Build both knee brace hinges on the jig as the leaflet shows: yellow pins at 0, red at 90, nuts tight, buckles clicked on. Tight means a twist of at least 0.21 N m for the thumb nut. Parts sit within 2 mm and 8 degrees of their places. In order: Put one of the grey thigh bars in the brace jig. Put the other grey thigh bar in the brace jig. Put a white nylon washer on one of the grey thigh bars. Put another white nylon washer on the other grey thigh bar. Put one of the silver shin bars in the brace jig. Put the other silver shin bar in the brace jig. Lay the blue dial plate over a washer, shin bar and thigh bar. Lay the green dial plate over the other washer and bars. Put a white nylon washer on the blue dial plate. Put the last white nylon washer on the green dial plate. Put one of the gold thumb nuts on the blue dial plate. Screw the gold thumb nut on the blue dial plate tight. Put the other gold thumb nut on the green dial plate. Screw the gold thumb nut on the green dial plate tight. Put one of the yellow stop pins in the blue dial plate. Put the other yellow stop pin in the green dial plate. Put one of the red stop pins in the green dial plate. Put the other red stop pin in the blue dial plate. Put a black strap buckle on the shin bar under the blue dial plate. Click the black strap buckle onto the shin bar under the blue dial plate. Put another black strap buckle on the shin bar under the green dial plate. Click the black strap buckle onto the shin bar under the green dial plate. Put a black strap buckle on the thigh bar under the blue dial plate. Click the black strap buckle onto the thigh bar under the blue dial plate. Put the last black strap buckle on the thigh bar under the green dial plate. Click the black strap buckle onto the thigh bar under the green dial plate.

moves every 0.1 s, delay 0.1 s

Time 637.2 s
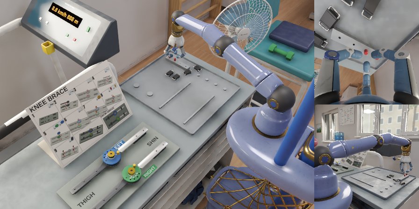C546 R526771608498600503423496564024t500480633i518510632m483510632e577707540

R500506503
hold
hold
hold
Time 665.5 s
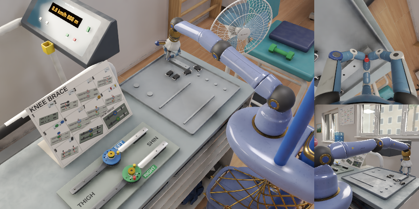C546 R519779615487598516536490593008t500488632i510506632m489506632e574712540

Rm506496496
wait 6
R500499500
R500498500
R500497500
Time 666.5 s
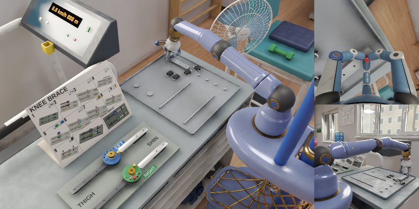C546 R519779615487598516536490593008t500488632i510506632m489506632e574712540

R500496500
R501495500
R501494500
R500494500
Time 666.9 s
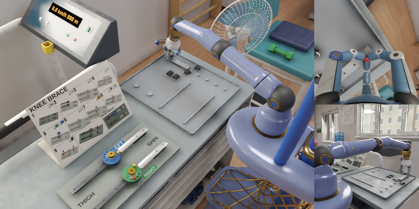C546 R519778615487598516536490593008t500488632i510506632m489506632e575711540

R500494500
R500494500
R500494500
R501494500
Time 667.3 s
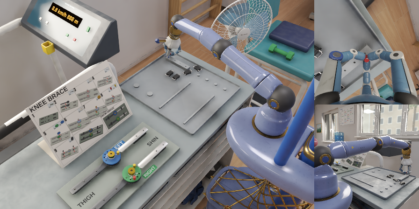C546 R519775615487598516536490593008t500488632i510505631m490506632e575710540

R501495499
R500494499
R500494499
R501495499
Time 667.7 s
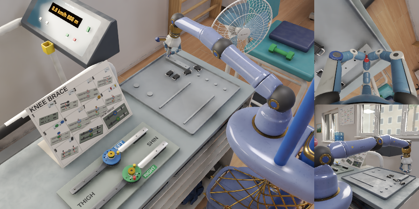C546 R520773614487598516536490593008t500488632i510505631m490506632e575709540

R501496499
R500497500i495498497m505495496
hold
hold
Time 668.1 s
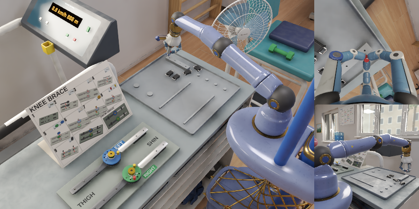C546 R520771614487598516536490593008t500488632i510505631m490506632e575708539

hold
R501496498
R503493494
R505490490
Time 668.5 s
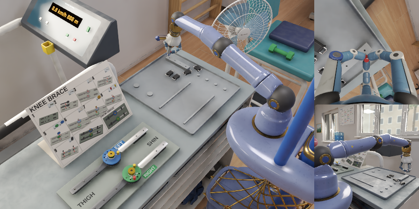C546 R520771614487598516536490593008t500488632i510506631m489505632e575707539

R506487486
R505487480500499499500
R504489473499498499500
R502491467499497499500
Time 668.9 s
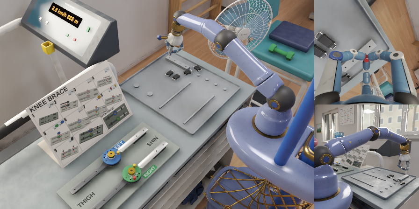C546 R522766608487598516535489593008t500488632i510506631m489505632e575692532

R500493464499497499500e497470473
R499495461498496498500
R499496460498496498500
R498496459498496499500
